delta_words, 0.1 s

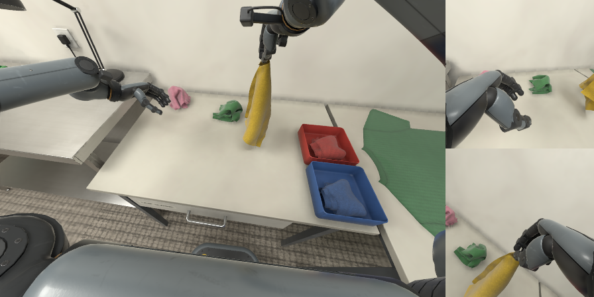R 114 168 442, 2 94 33, 4 -33 94, 0, tips 18 44 121, 25 59 124, 6 55 123, -14 43 56. L -227 347 476, 70 71 -13, -18 0 -98, 46, tips 17 -15 124, 26 -78 125, 6 -78 125, -15 -78 121. Base. Head 6 52. Camera 1316, 0 79 62, 100 0 0

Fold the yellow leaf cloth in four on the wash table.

R right 0t503526486i499482493m500486492r500500500 L right 0 open 1t500500500i500500500m500500500r500500500 B500500500 E499500
